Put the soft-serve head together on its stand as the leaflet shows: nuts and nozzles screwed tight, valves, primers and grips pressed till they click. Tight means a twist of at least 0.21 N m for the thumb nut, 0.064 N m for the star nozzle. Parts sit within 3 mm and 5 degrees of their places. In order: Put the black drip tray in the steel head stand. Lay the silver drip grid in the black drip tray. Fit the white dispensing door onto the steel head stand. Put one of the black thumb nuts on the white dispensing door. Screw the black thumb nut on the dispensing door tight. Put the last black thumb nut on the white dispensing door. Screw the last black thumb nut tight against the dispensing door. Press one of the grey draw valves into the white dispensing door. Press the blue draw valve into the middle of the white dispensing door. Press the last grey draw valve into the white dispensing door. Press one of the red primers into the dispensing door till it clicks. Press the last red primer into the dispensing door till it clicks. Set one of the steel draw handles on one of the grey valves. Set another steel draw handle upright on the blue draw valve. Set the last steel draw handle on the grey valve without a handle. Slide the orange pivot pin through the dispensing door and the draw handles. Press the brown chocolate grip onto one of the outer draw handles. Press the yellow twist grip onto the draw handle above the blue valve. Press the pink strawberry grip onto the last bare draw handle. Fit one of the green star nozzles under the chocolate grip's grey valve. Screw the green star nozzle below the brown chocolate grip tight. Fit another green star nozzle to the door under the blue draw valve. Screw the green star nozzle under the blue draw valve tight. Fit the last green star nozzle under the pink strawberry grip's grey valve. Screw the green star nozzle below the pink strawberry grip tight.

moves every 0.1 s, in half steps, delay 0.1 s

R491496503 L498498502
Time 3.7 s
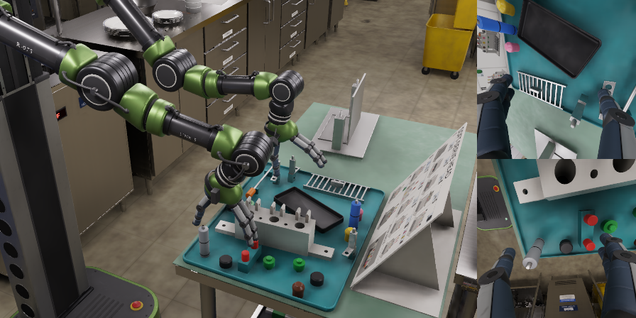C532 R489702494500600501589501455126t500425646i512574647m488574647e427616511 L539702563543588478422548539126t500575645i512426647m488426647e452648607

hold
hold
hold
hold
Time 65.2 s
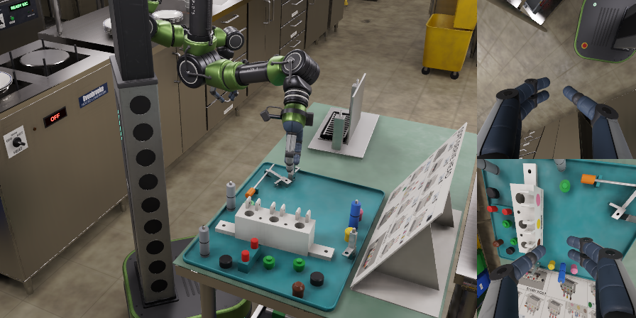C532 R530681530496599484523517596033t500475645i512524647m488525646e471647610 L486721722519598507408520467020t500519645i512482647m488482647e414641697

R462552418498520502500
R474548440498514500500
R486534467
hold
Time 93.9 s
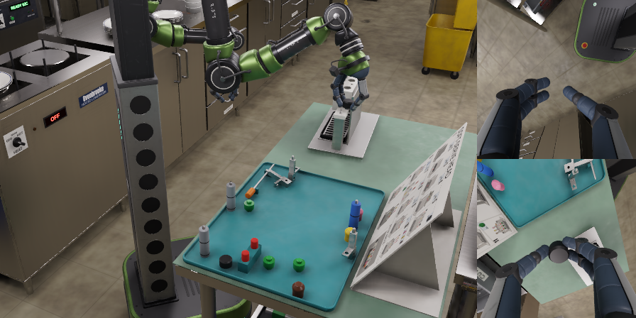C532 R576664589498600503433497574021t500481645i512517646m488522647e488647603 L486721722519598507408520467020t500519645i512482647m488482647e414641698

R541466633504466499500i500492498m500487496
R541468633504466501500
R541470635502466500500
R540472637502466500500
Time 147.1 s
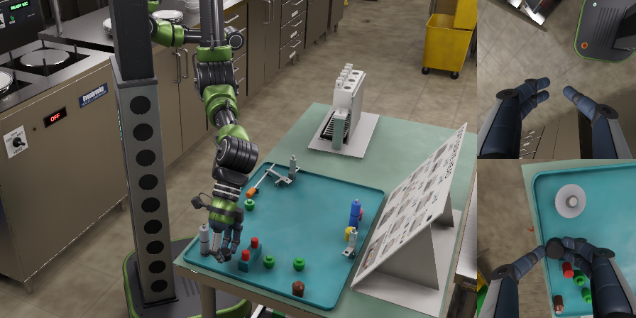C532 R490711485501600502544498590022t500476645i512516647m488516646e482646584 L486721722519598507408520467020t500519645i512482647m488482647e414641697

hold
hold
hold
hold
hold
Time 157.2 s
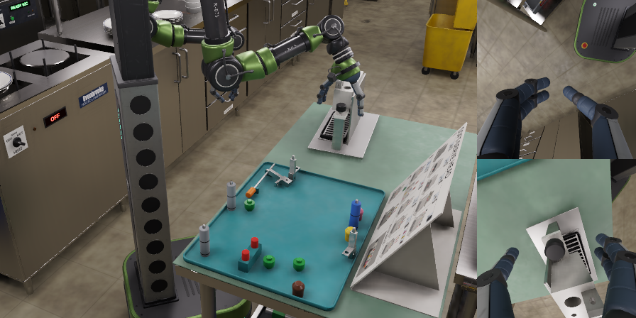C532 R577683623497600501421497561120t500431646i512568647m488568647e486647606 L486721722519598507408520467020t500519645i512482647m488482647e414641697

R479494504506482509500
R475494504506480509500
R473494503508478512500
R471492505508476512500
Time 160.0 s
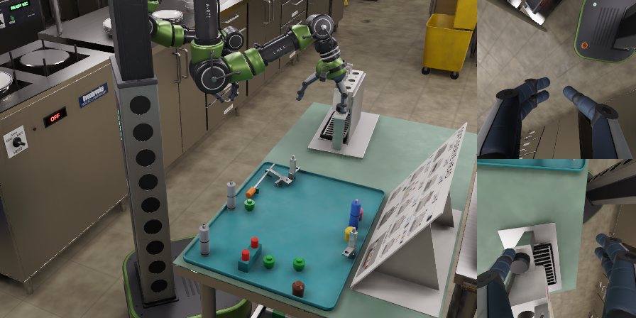C532 R561681624482598507409481537125t500426644i512568647m488568647e476648602 L486721722519598507408520468020t500519645i512482647m488482647e414641697

R484500544t500508503
R501500551t500507502
R522500549t500504501
R536500537
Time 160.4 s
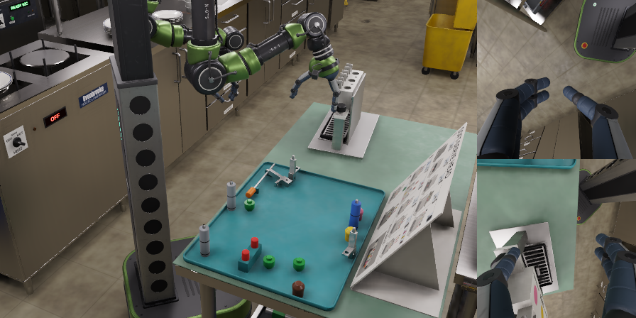C532 R557681628482598507410481539116t500435647i512568647m488568647e475648602 L486721722519598507408520468020t500519645i512482647m488482647e414641697

R544498516t500496499
R543498498t500494499
R539500476t500492498
R529502463t500489497
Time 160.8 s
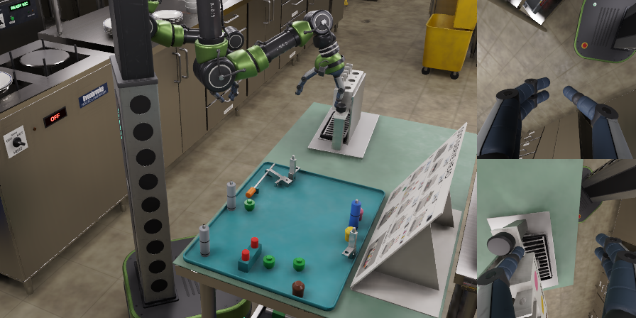C532 R563681634481598507409480536111t500440648i512568647m488568647e481648604 L486721723519598506408520467020t500519645i512482647m488482647e414641698

R515502452t500489496
R495502446t500490497
R478498453
R465498469
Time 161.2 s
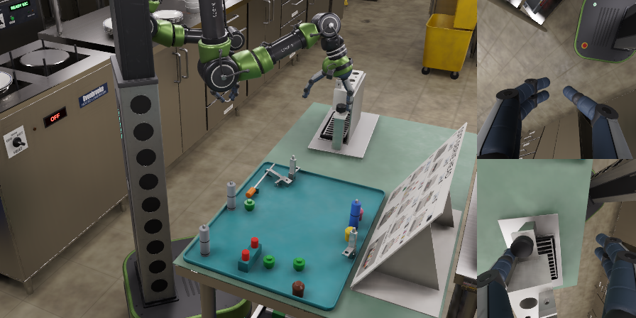C532 R567681628482598507409480535124t500427644i512568647m488568647e482648604 L487721723518598506407520467020t500519645i512482647m488482647e414641698

R459496489t500503501
R460498505t500504501
R466498520t500505501
R474500534t500507502
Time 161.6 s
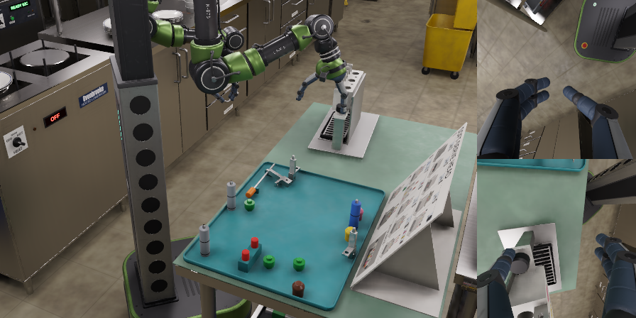C532 R561681624482598507409481537125t500425644i512568647m488568647e476648602 L486721722519598507408520468020t500519645i512482647m488482647e414641697

R486498544t500508503
R501498551t500506502
R522498549t500503501
R536500537t500499500
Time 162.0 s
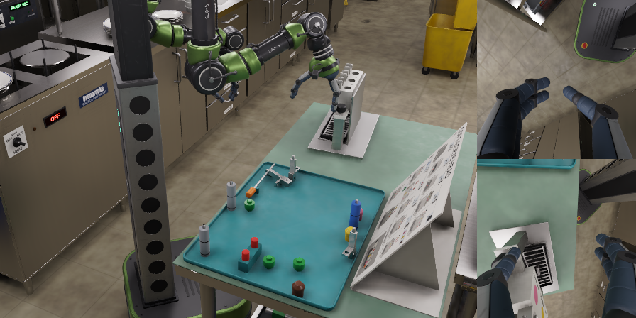C532 R557681628482598507410481539116t500435647i512568647m488568647e475648602 L486721722519598507408520468020t500519645i512482647m488482647e414641697

R544500516t500496499
R545500496t500494498
R539498476t500492498
R527498462t500489497
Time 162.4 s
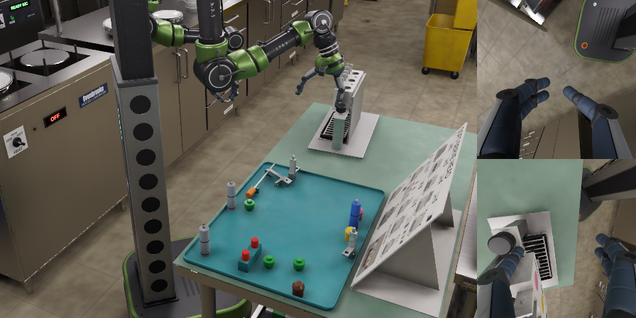C532 R564681634482598507409480536112t500439648i512568647m488568647e481648604 L486721723519598506408520467020t500519645i512482647m488482647e414641698

R510498453t500489497
R493500448t500491497
R476500455
R465500469
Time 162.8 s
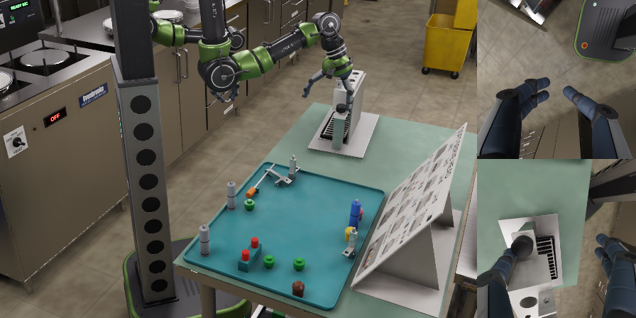C532 R567681628481598507409480535124t500426644i512568647m488568647e482648604 L487721723518598506407520467020t500519645i512482647m488482647e414641697

R459500489t500502500
R460500505t500503501
R466500520t500504501
R474500532t500506502
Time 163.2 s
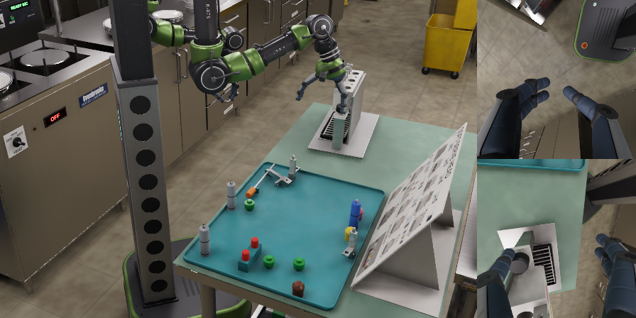C532 R561681624482598507409481537126t500425643i512568647m488568647e476648602 L486721722519598507408520468020t500519645i512482647m488482647e414641697

R486500542t500507503
R503500549t500507503
R522500549
R538502539
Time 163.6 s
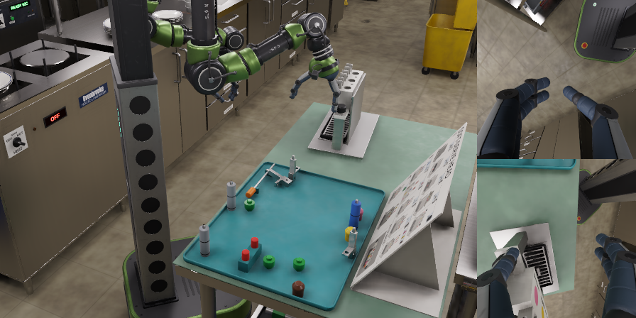C532 R557681628482598507410481539117t500434646i512568647m488568647e475648602 L486721722519598507408520468020t500519645i512482647m488482647e414641697

R545502518t500496499
R544500502t500494498
R530500491t500491497
Rt500489496
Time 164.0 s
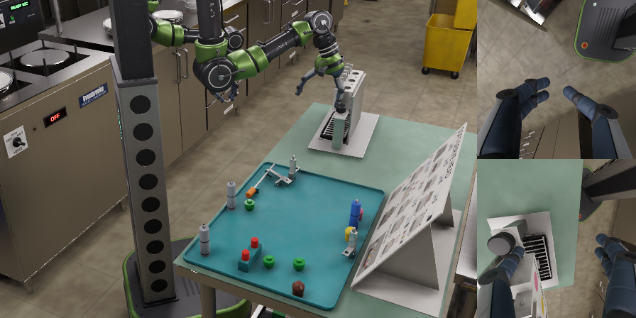C532 R563681634482598507409481537112t500439648i512568647m488568647e481648604 L486721723519598506408520467020t500519645i512482647m488482647e414641698

R504500491t500490496
Rt500492497
Rt500494498
hold
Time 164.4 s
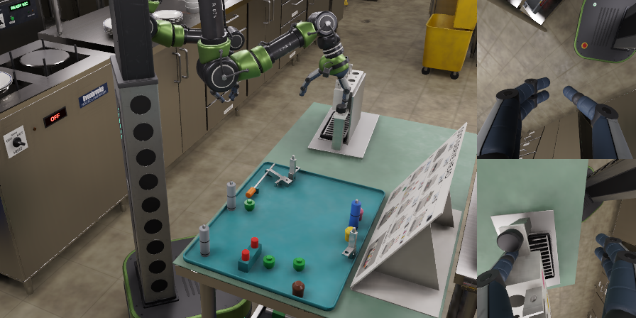C532 R566682633482598507409480535121t500429644i512568647m488568647e483648605 L487721723519598507408520467020t500519645i512482647m488482647e414641697

hold
R499500494t500499500
R502500490t500501501
R504498487t500502501
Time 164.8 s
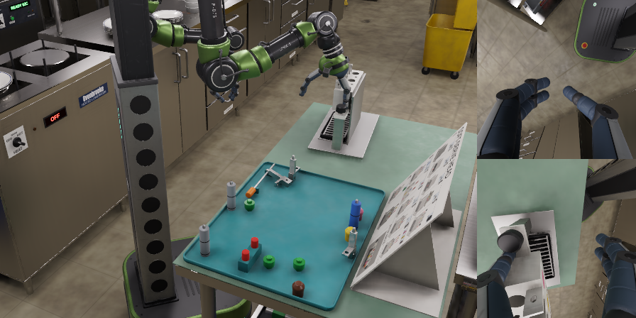C532 R566681633482598507409480535124t500427644i512568647m488568647e483648605 L486721723519598507408520467020t500519645i512482647m488482647e414641697

R507498485
R505500485t500503501
R503500482t500503501
R501500482t500504501
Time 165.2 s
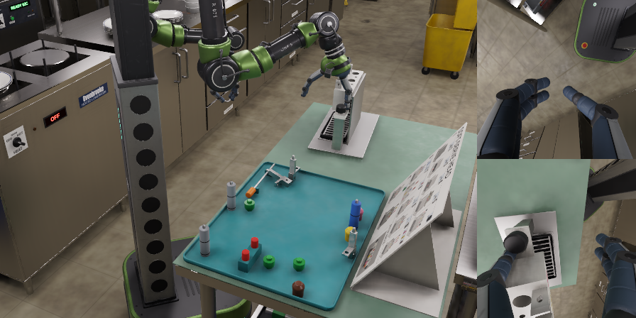C532 R567681631482598507409481536123t500428645i512568647m488568647e483648605 L487721723519598507408520467020t500519645i512482647m488482647e414641697

R499500482
R497500481t500504501
R495500483
R493498482t500505502
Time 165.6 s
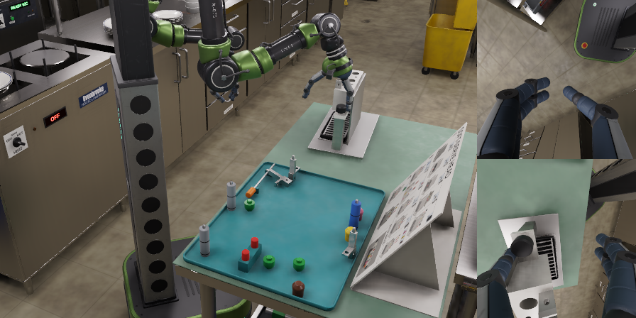C532 R568682629482598507409481536122t500429645i512568647m488568647e483648605 L487721723519598507408520467020t500519645i512482647m488482647e414641697

R491498484
R489498484
R486500485t500506502
R486500487
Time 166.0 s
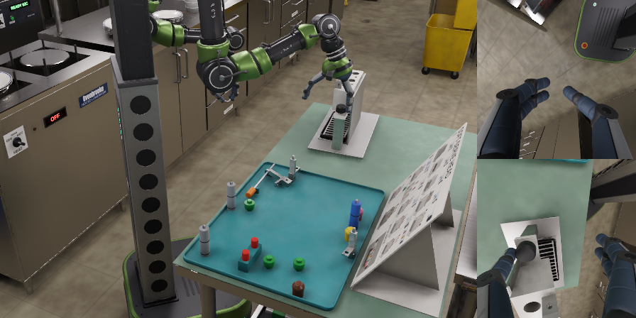C532 R567681626482598507409481536122t500429645i512568647m488568647e482648604 L487721722519598507408520467020t500519645i512482647m488482647e414641697

R486500489
R485500491t500507502
R483500495
R482498497
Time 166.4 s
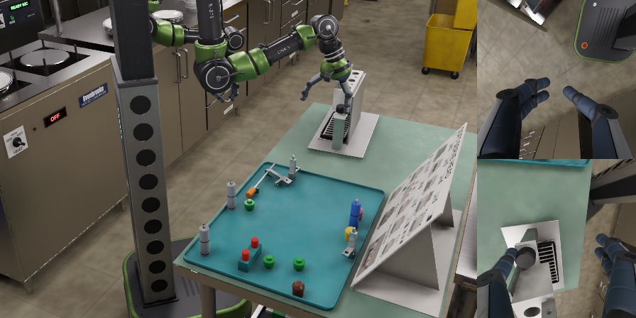C532 R565681624482598507409481536121t500430645i512568647m488568647e480648603 L487721722519598507408520467020t500519645i512482647m488482647e414641697

R482498499
R482498501
R481498503t500506502
R481498505
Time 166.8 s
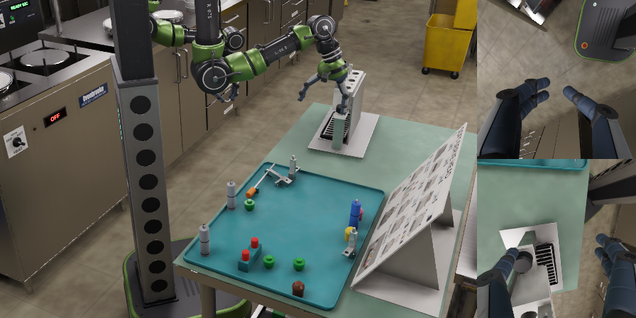C532 R563681623482598507409481537120t500431645i512568647m488568647e477648603 L487721722518598507407520467020t500519645i512482647m488482647e414641697

R482498507
R484498509
R486498512
R489498514t500502500
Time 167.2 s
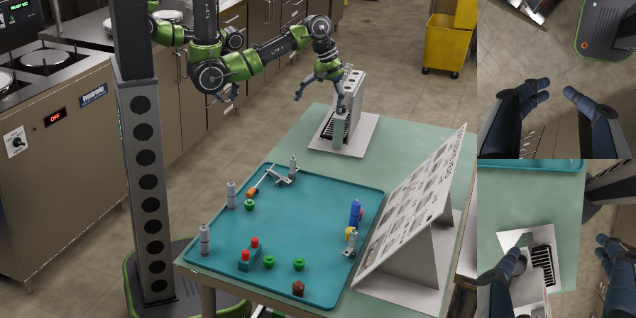C532 R560681624482598507409481537117t500434647i512568647m488568647e475648602 L486721722519598507408520467020t500519645i512482647m488482647e414641697

R491498515t500499499
R494500513
R495500515t500496499
R497498518t500496499
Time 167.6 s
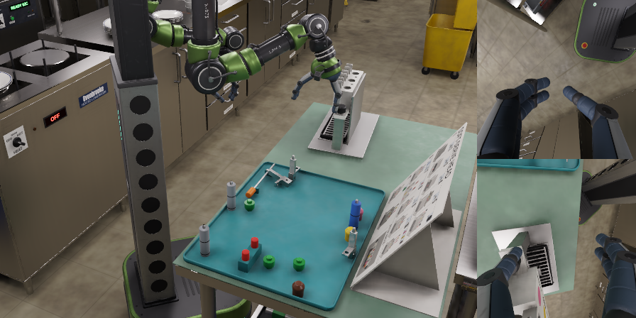C532 R558681626482598507409481537115t500436647i512568647m488568647e474648602 L486721722519598507408520467020t500519645i512482647m488482647e414641697

R497498518t500495499
R501498518t500495498
R503498519t500494498
R507498518t500494498
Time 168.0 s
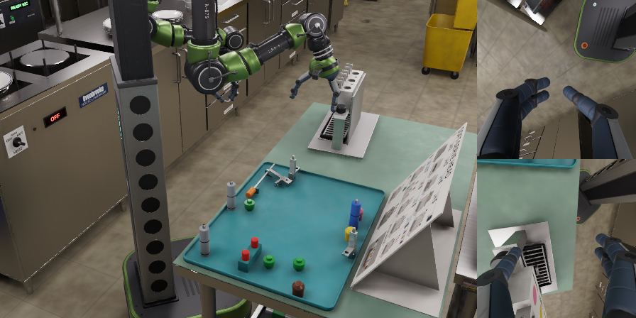C532 R557681628482598507409480537116t500434646i512568647m488568647e474648602 L486721722519598507408520467020t500519645i512482647m488482647e414641697

R509498518t500493498
R511498516t500492498
R514498515
R516500511t500491497
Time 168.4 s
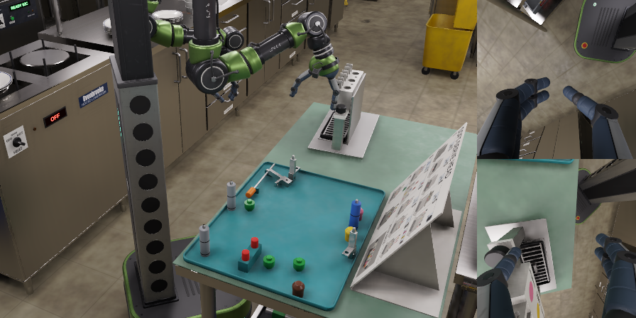C532 R558681631481598507409480537117t500434646i512568647m488568647e476648602 L486721722519598507408520467020t500519645i512482647m488482647e414641698

R517500509
R517500507t500490496
R520500504t500489496
R520500502t500488496
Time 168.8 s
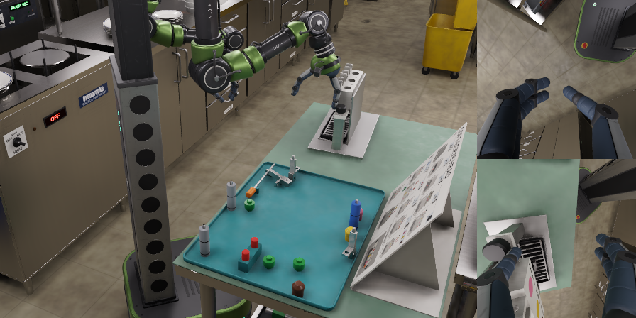C532 R559681633481598507409480537116t500435647i512568647m488568647e478648603 L486721723519598507408520467020t500519645i512482647m488482647e414641698

R521500498t500487495
R519500495t500486495
R518500491t500487495
R517498487
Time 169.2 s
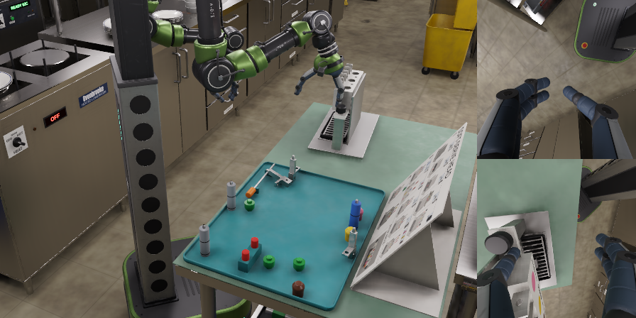C532 R562681634481598507409480535119t500432646i512568647m488568647e480648604 L486721723519598506408520467020t500519645i512482647m488482647e414641698

R517498487
R513498486t500495498
R511498486t500498499
R506498487t500502501
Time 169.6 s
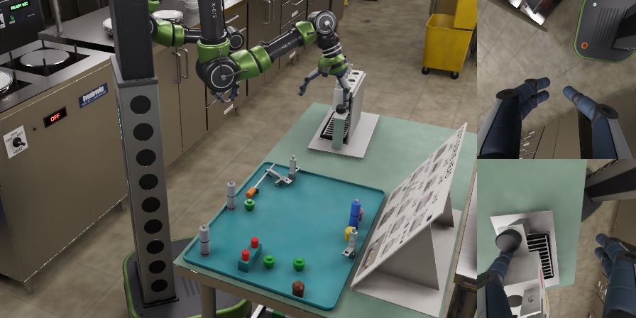C532 R565681633482598507409480535126t500422642i512568647m488568647e482648605 L487721723519598507408520467020t500519645i512482647m488482647e414641697

R506498487t500504502
R504498489t500505502
R504500487t500506502
R502500486t500506502
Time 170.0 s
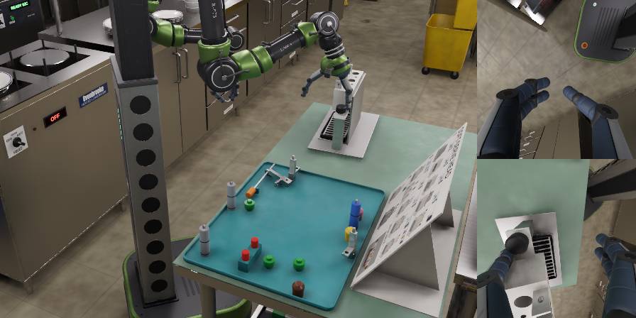C532 R567681631482598507409480536126t500424643i512568647m488568647e483648605 L487721722519598507408520467020t500519645i512482647m488482647e414641697

R501500484t500506502
R499498484t500506502
R495498483t500506502
R491498484t500506502
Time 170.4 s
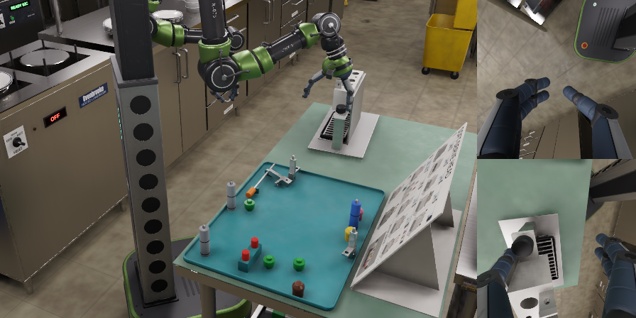C532 R568681629482598507409481536123t500428644i512568647m488568647e483648605 L487721723519598507408520467020t500519645i512482647m488482647e414641697

R489500484
R488500486t500506502
R486500487
R486498489
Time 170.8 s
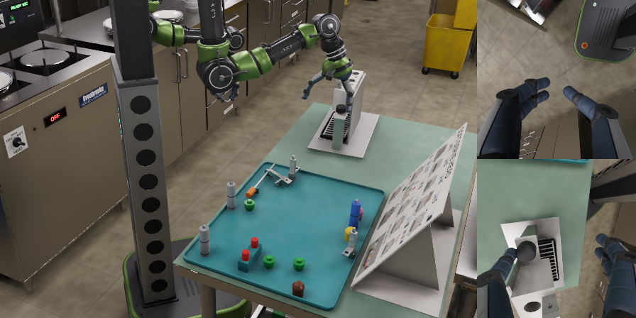C532 R567681626482598507409481536122t500429645i512568647m488568647e482648604 L487721722519598507408520467020t500519645i512482647m488482647e414641697

R484498489t500507503
R483498491
R483500495
R482500497
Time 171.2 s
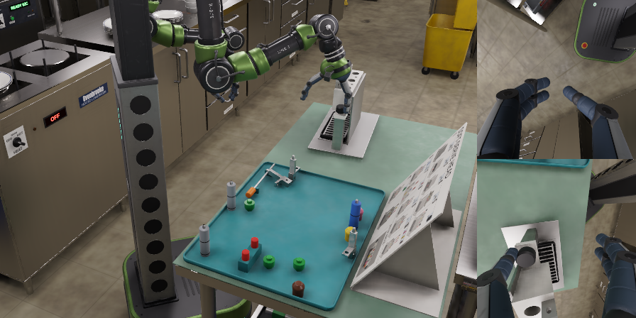C532 R565681624482598507409481537120t500430646i512568647m488568647e480648603 L487721722519598507408520467020t500519645i512482647m488482647e414641697

R482502499
R482500501t500506501
R483500505
R482498507
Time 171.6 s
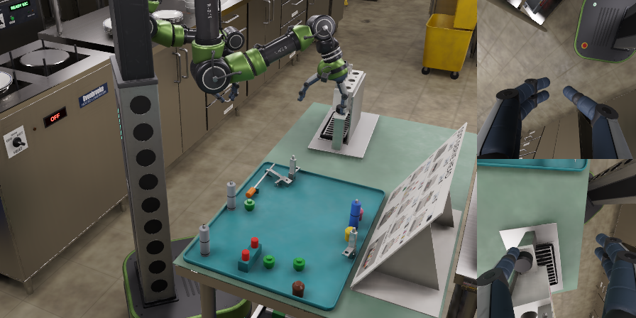C532 R563681623482598507409481537119t500432646i512568647m488568647e477648603 L487721722519598507408520467020t500519645i512482647m488482647e414641697

R482498507
R482498509t500503501
R484498511
R487498514t500500499
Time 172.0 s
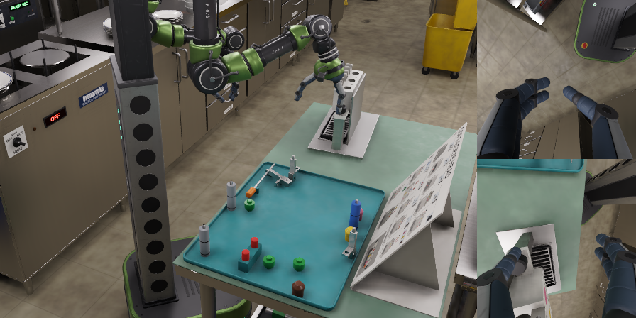C532 R560681624482598507409481537116t500435647i512568647m488568647e475648602 L486721722519598507408520467020t500519645i512482647m488482647e414641697

R489500514t500499500
R491500515t500498499
R493500515t500497499
R495500515t500497499
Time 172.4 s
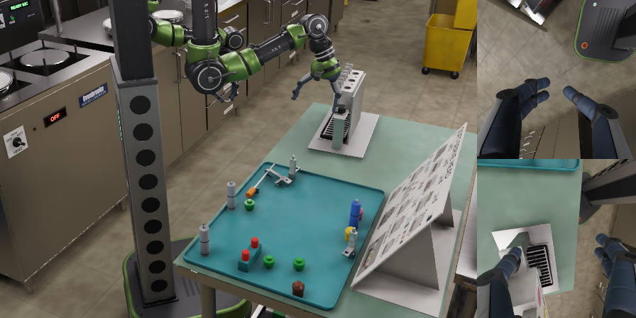C532 R558681626482598507409481537116t500435647i512568647m488568647e474648602 L486721722519598507408520467020t500519645i512482647m488482647e414641697

R497500518t500496499
R499498518t500496499
R502498521t500496499
R506498521t500496499
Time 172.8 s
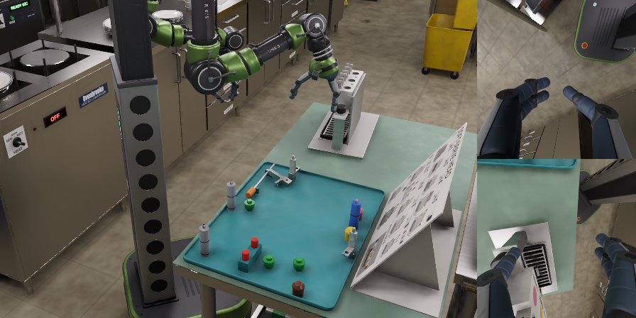C532 R557681627482598506410481538118t500433646i512568647m488568647e474648601 L486721722519598507408520468020t500519645i512482647m488482647e414641697

R507498519t500495499
R509498516
R512498514t500493498
R514500511
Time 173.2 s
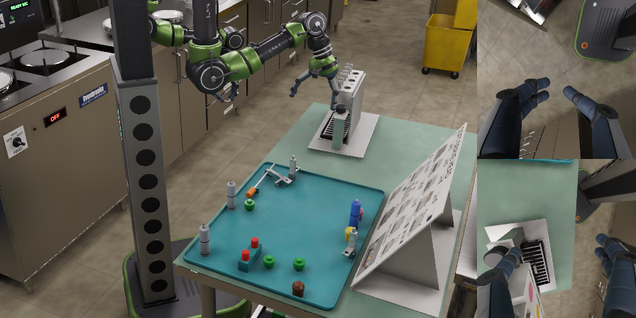C532 R558681631481598507409480537117t500434647i512568647m488568647e476648602 L486721723519598507408520467020t500519645i512482647m488482647e414641698

R515500509t500492497
R517500507
R519498505t500491497
R522498504t500490496
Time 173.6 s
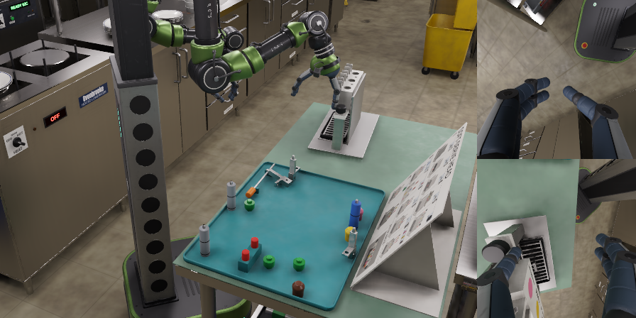C532 R559681633481598507409480537116t500435647i512568647m488568647e478648603 L486721723519598507408520467020t500519645i512482647m488482647e414641698

R522498502t500488496
R522498500t500486495
R500500498500500500500
Rt500483494
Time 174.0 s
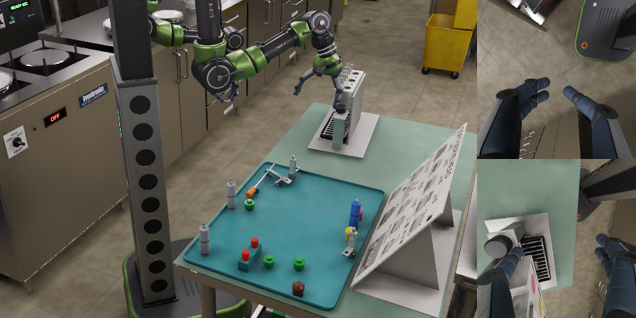C532 R561681634481598507409480537113t500438647i512568647m488568647e480648604 L486721723519598507408520467020t500519645i512482647m488482647e414641698

Rt500482493
Rt500484493
Rt500484493
Rt500484494
